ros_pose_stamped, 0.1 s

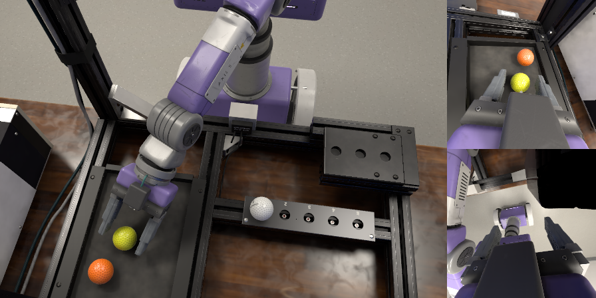R 392 -175 267, 0 0 -100, 0 -100 0, 94. L 752 -152 22, 73 -34 -59, -33 -93 14, 64. Camera 896 55 701, -45 -7 -89, -14 99 -1
right_pose: {position: {x: 0.3921, y: -0.1753, z: 0.2674}, orientation: {x: 1.000, y: 0.000, z: 0.000, w: 0.000}}
right_gripper: {position: 0.0940}
left_pose: {position: {x: 0.7516, y: -0.1516, z: 0.0220}, orientation: {x: 0.885, y: -0.117, z: 0.429, w: 0.138}}
left_gripper: {position: 0.0637}

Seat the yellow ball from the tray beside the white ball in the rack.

right_pose: {position: {x: 0.3921, y: -0.1754, z: 0.2674}, orientation: {x: 1.000, y: 0.000, z: 0.000, w: 0.000}}
left_pose: {position: {x: 0.7513, y: -0.1523, z: 0.0165}, orientation: {x: 0.885, y: -0.117, z: 0.430, w: 0.138}}
